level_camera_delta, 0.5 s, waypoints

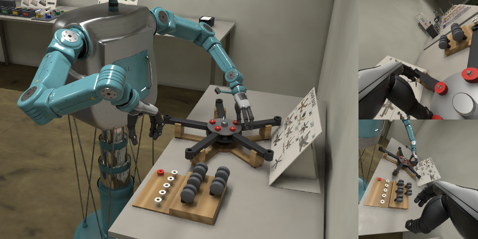R -87 572 1001, 0 100 0, 77 0 63, 46, tips 15 16 125, 23 77 125, 6 77 126. L 294 818 1556, 9 96 -27, -29 28 91, 85, tips 10 1 125, 24 -99 125, 6 -99 126. Base. Camera 941, 1 46 89, 100 -2 0

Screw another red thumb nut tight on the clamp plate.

R499500500500500500500t500500500i500500500 L480501522500500501509t510509499i500500500m500500500 B500500500
